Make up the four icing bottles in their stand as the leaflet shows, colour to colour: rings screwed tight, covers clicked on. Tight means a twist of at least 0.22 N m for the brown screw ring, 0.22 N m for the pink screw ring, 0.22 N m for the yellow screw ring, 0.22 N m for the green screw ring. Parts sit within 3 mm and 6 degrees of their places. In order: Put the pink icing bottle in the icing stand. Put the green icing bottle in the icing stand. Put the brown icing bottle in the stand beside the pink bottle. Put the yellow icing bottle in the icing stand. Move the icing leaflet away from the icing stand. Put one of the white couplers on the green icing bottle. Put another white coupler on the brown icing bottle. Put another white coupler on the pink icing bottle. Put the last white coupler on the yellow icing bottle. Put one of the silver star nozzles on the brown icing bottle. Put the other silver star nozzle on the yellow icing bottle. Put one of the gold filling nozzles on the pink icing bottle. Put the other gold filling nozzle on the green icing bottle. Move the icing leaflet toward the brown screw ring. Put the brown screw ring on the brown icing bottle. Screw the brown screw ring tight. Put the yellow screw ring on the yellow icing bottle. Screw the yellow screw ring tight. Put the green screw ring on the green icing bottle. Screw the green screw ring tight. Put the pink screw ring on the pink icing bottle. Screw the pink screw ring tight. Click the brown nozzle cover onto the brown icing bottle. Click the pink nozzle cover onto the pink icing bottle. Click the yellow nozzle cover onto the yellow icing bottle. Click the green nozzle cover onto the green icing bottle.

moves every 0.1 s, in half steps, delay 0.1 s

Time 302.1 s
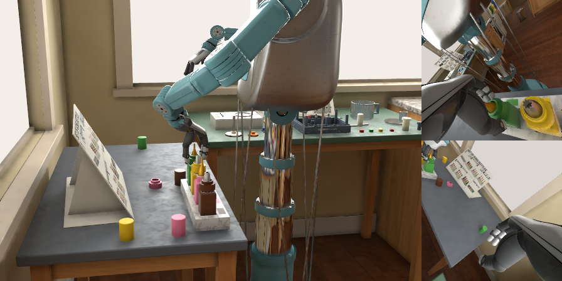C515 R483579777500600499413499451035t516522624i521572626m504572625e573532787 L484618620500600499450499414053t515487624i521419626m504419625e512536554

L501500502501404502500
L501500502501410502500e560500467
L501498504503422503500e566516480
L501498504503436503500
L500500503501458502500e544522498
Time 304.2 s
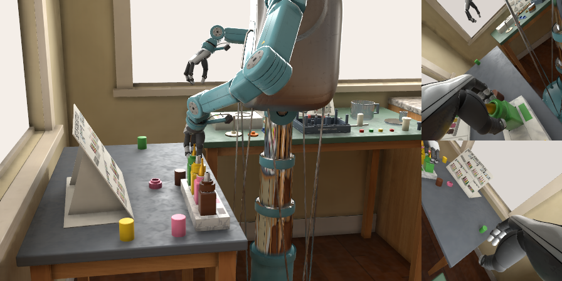C515 R483579777500600500413500451035t516522624i521572626m504572625e573532787 L484618621500600501535501406039t515485624i521431626m504432626e530539546

L500500500500534500500t501479497i500514497m500505498
L500500500500554500500t501479496i500514496m501506497
L502500499500572500500t501479496i499515496m501508498
L500502500500588500500t501478496i499516496
L500502500500598500500t501476495i499517495m500509498
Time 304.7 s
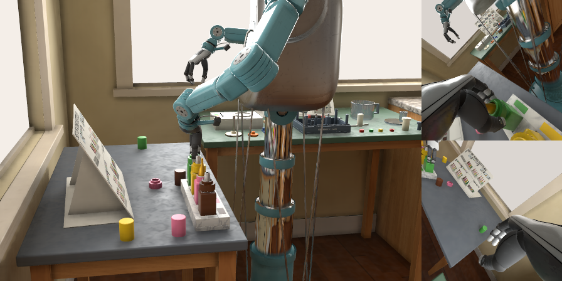C515 R483579777500600500413500451035t516522624i521572626m504572625e573532787 L485618621500600500481500402035t515482624i522433626m504433625e520538551

L500502497500602500500t501473493i499519494m500510497
L500502497498604501500t502471492i498520493m500510496
L499502498498604501500
L499502498498600501500
L497502497498578501500
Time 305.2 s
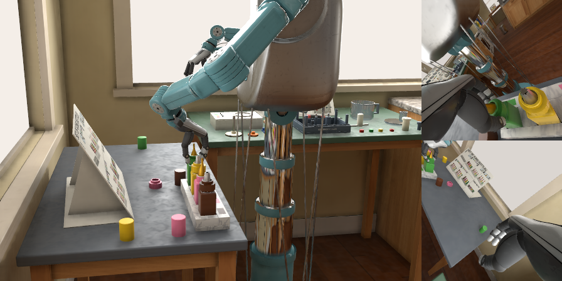C515 R483579777500600500413500451035t516522624i521572626m504572625e573532787 L485618620500600501409500458034t516482624i521433626m503433625e503540566

L497502497497554500500
L497502500497544500500t500472492
L498502501498542501500
L498502501500542503500
L497502500498542501500
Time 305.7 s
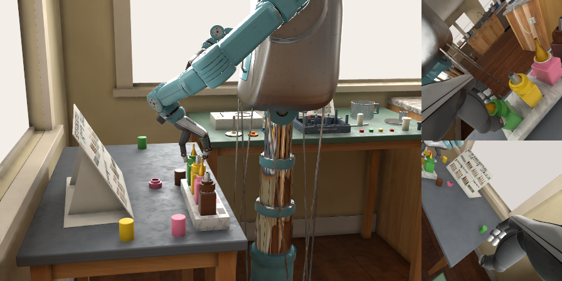C515 R483579777500600500413500451035t516522624i521572626m504572625e573532787 L485618620500600501400500501034t516482624i521433626m503433625e498540573

L497502500498542501500
L497502500498542501500
L497502500501540502500
L497502503501540502500
L498502501498542501500t499472493
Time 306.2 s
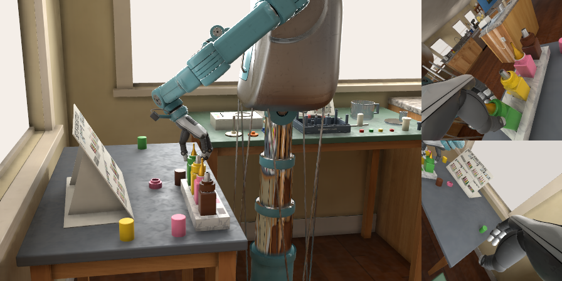C515 R483579777500600500413500451035t516522624i521572626m504572625e573532787 L485618619500600501408500538034t516482624i521433626m503433625e494539579

L498502501498542501500
L497502503501542502500
L497502503501542502500
L497502503501542502500
L497500503501540502500
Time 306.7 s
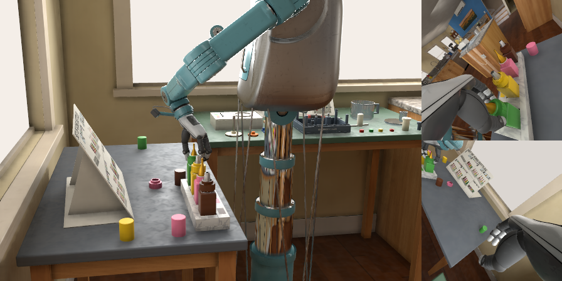C515 R483579777500600500413500451035t516522624i521572626m504572625e573532787 L484618619501600500431500573034t519482624i520432626m503433625e492538583

L497500503500532503500t495472493m502509497
L497502503500522503500
L497502503501516502500t492473492
L497502503500516500500
L500500500500498500500t491473492
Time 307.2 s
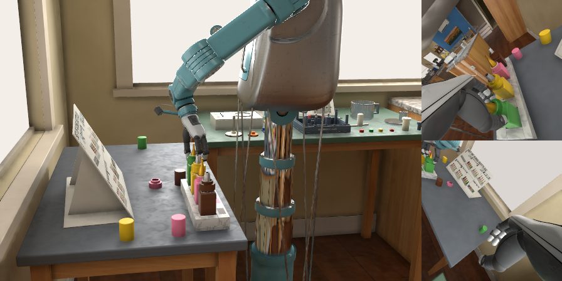C515 R483579777500600500413500451035t516522624i521572626m504572625e573532787 L484618619500600500444500583033t520481624i520432626m504433625e491537584

hold
Lt490473492
hold
hold
L500500503500504500500t493476494i500517495m501508497
L500500503500506500500t496490499i500507499m500504499
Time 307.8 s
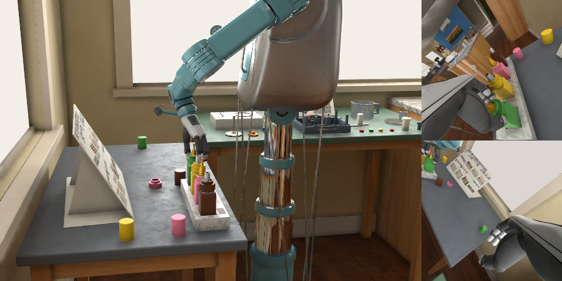C515 R483579777500600500413500451035t516522624i521572626m504572625e573532787 L484618619500600500441500580034t518482624i520433626m504433625e491537583

Lt500501500i500499500m500499500
L500500500500506500500t500501500
L500500500t499502500i500499500m500498500
L500494500t499502500i500498500m500498500
L500476500t499504500i500495500m500495500
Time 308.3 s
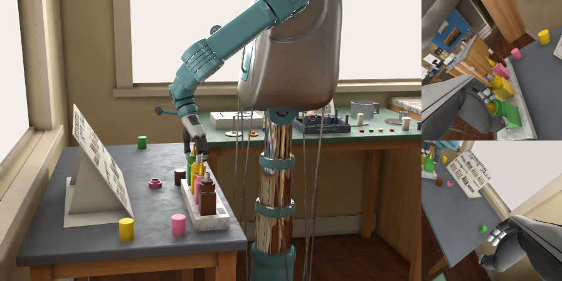C515 R483579777500600500413500451035t516522624i521572626m504572625e573532787 L484618619500600500443500582040t519485625i520430626m504430626e491537584

L500456500t498508500i500487499m500488500e486472486
L500444500t497505500i501488499e474452487
L500440500500496500500t497501500i501493500e473444489
L497448503500484500500t498498500i501499500e482458491
L495460509500470500500
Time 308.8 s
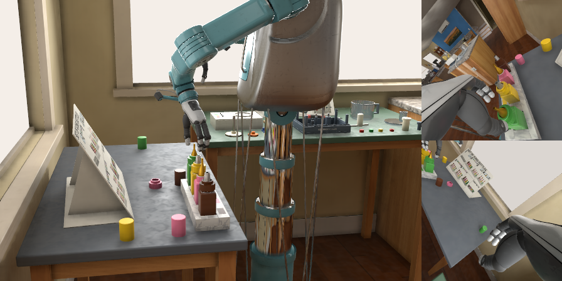C515 R483579777500600500413500451035t516522624i521572626m504572625e573532787 L484604619499600500439500579057t516489625i521417626m504418626e486526580

L488472523499456498500
L481480534499444498500
L476488543502436499500
L471496547502434499500
L468504546500434500500
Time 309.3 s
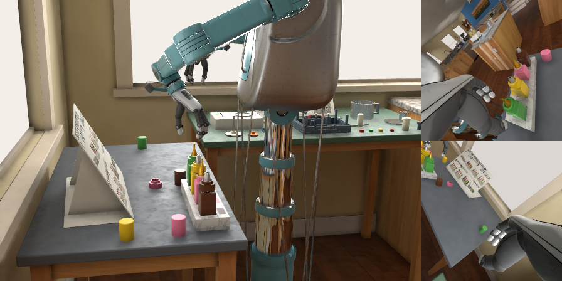C515 R483579777500600500413500451035t516522625i521572626m504572625e573532787 L479599629500600500408500538055t515488625i521418625m504418626e485527583

L464512542500434500500
L461520534501432502500
L458528524501432502500
L456532515501434502500
L457536507501434502500
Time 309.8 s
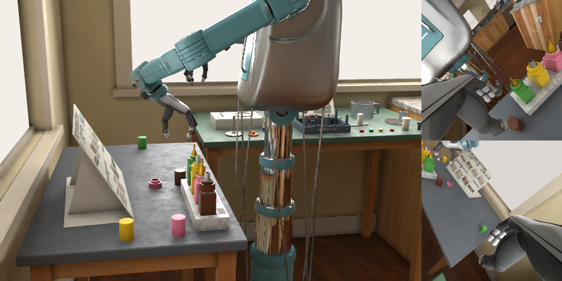C515 R483579777500600500413500451035t516522625i521572626m504572625e573532787 L468605637501600500403501476055t515488625i521418625m504418626e486531587

L457540501501432502500
L459540497500432500500
L462542495498434501500
L465546495500434503500
L468548495501432502500
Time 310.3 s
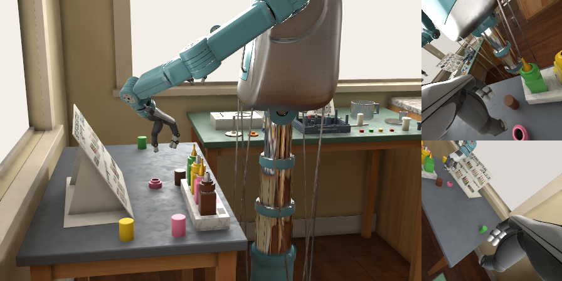C515 R483579777500600500413500451035t516522624i521572626m504572625e573532787 L457616637501600500436500423055t515488625i521418625m504418626e490537585

L472550497501432502500
L476552496500434503500
L482552497500434503500
L486550499501438502500
L492548499501446502500
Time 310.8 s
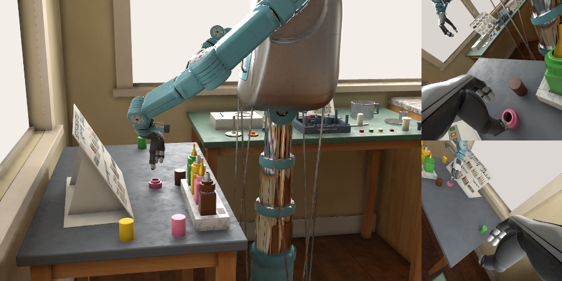C515 R483579777500600500413500451035t516522624i521572626m504572625e573532787 L451630636501600500493500400055t515488625i521418625m504418626e497544582

L497540500500458503500
L501530502500472503500
L501516502
L500506500500498500500
L500500500
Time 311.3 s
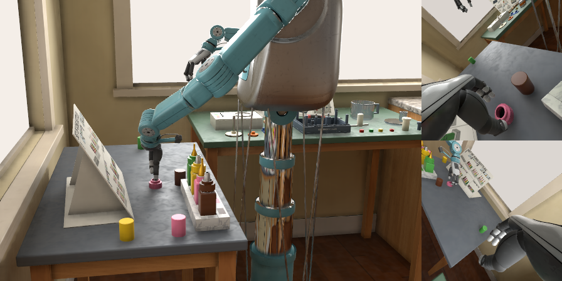C515 R483579777500600500413500451035t516522624i521572626m504572625e573532787 L451637636500600500515500401055t515488625i521418625m504418626e501547582

L500500500500500500500
L500502500
L502518499500498500500
L502532499
L500534497500498500500
L500526500
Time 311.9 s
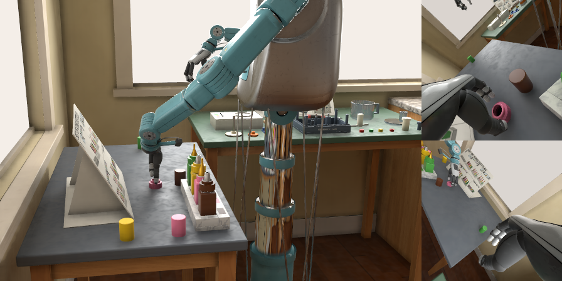C515 R483579777500600500413500451035t516522624i521572626m504572625e573532787 L451641636500600500516500401055t515488625i521418625m504418626e501550587

L500514500
hold
hold
hold
hold
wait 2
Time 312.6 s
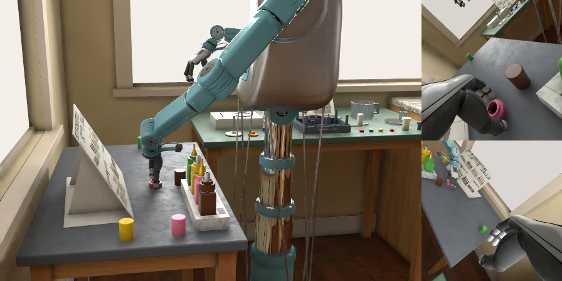C515 R483579777500600500413500451035t516522624i521572626m504572625e573532787 L451644636500600500517500401055t515488625i521418625m504418626e501550589

L499500498
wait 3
Lt500495500i500505500m500506500
hold
L500502500t500495500i500505500m500506500
L500504500t500496500i500505500m500506500
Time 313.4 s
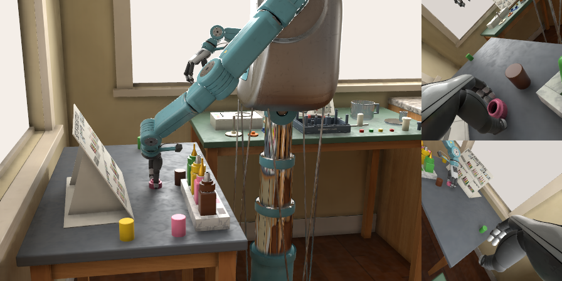C515 R483579777500600500413500451035t516522624i521572626m504572625e573532787 L451644635500600500517500401047t515485625i521422625m504423626e501550589

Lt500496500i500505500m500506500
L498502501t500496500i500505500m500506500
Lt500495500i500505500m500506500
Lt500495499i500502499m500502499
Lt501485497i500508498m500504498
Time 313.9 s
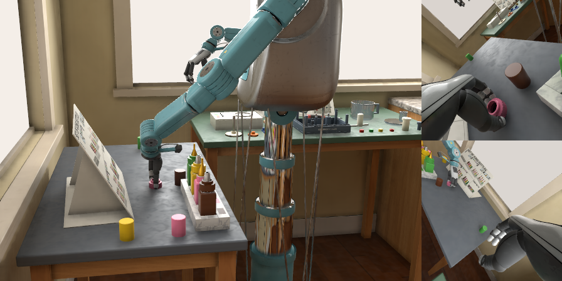C515 R483579777500600500413500451035t516522624i521572626m504572625e573532787 L451644636500600500517500401037t516482625i521428626m504430626e501551590

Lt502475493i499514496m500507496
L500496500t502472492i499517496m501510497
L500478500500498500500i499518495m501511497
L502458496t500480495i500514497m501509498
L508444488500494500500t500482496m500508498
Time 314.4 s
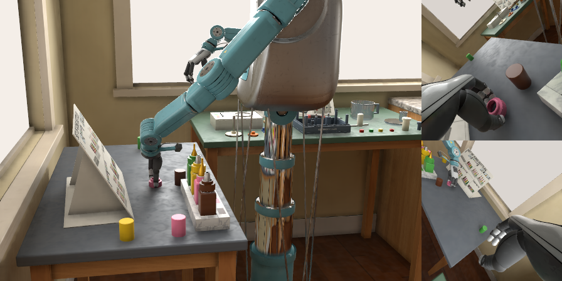C515 R483579777500600500413500451035t516522624i521572626m504572625e573532787 L451641635500600500517500402034t516479624i521428625m504430625e501549584

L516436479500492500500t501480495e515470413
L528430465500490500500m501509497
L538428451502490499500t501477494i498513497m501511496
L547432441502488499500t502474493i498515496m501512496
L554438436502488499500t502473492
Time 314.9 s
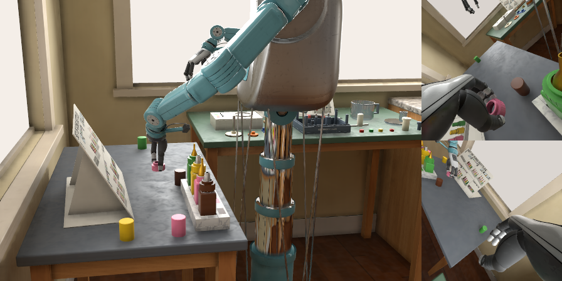C515 R483579777500600499413499451035t516522624i521572626m504572625e573532787 L457623626499600500526500403034t515479624i522430625m503429626e508538558

L556442432502488499500m501512495
L556448429502488499500
L557450428502488499500
L559450427500488497500
L558450425499488498500
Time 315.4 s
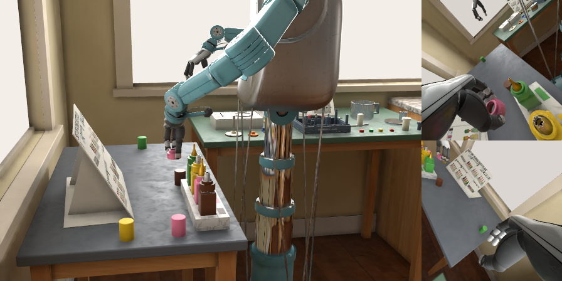C515 R483579777500600499413499451035t516522624i521572626m504572625e573533787 L474607605499600500538500408034t516479624i521430625m503429625e525522539

L558452425500488500500
L555456428502488499500
L551466433502490499500
L544484444499492498500
L533502455499494498500
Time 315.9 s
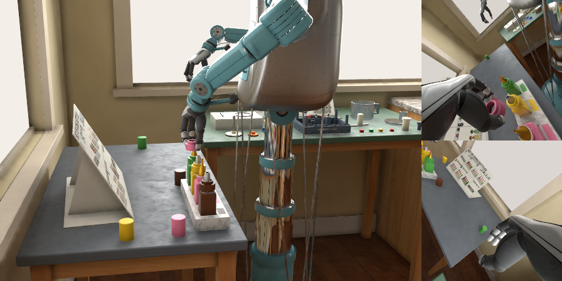C515 R483579777500600499413499451035t516522624i521572626m504572625e573532787 L488597586499600500547500412034t516479624i521430625m503429625e542504530

L522524470502496499500t501476493i499514496m502512496
L512542483500496500500t500481496i499510498m502510497
L507552492
L500552497
L500542500
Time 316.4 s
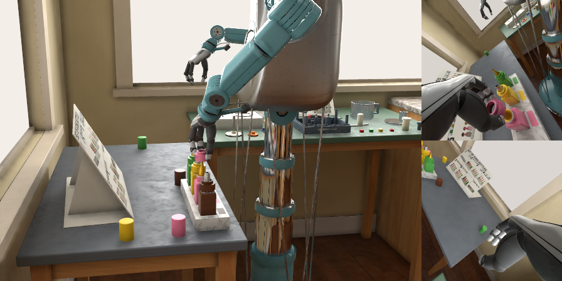C515 R483579777500600500413500451035t516522624i521572626m504572625e573532787 L491606582500600500550500413035t515480624i521430625m504429626e541508530

L500526500
L500512500
L500504500
hold
hold
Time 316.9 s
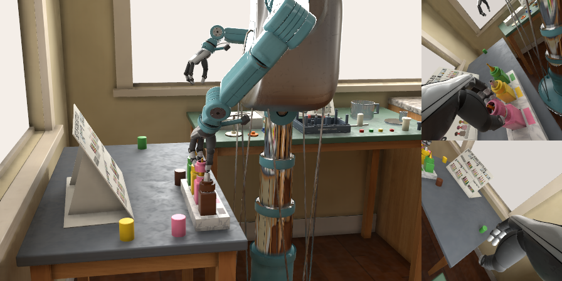C515 R483579777500600500413500451035t516522624i521572626m504572625e573532787 L491611582500600500550500413035t515480625i521430625m504429626e540510531

hold
L500502500
L500504503
L500508503
L500508500
L500510500
L500510500
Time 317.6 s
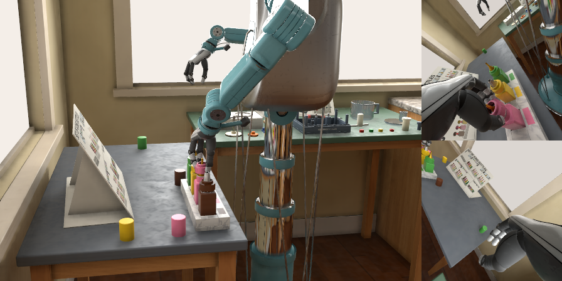C515 R483579777500600500413500451035t516522624i521572626m504572625e573532787 L491612582500600500550500413035t515480625i521430625m504429626e539512531

L500510500
L500510500
L500510500
L500508500
L500508500
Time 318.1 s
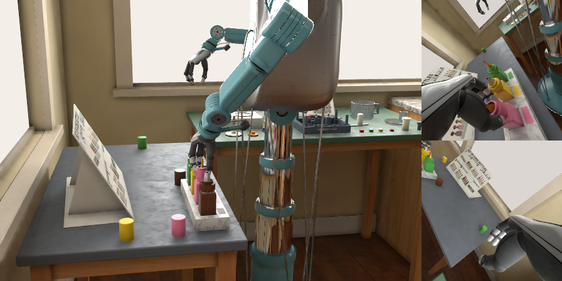C515 R483579777500600500413500451035t516522624i521572626m504572625e573532787 L491615582500600500550500413035t515480625i521430625m504429626e539514532

L499510498
hold
L500500500t502477494i499511497
Lt502475494i499512497m501511497
hold
